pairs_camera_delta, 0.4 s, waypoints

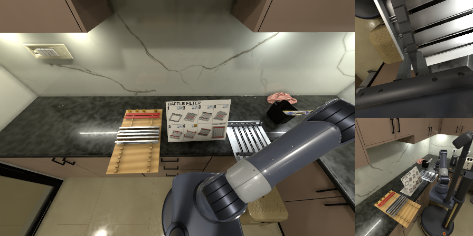R 608 223 744, 0 62 78, 0 -78 62, 15. Base. Head 0 52. Camera 787, 0 -62 -78

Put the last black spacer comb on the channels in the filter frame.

position x=+0 y=+3 z=+2 rotation rx=+0.0 ry=-1.0 rz=-1.2 grip=-15 | base forward=+0 left=+0 turn_left=+0.0 | head pan=+0.0 tilt=-0.1
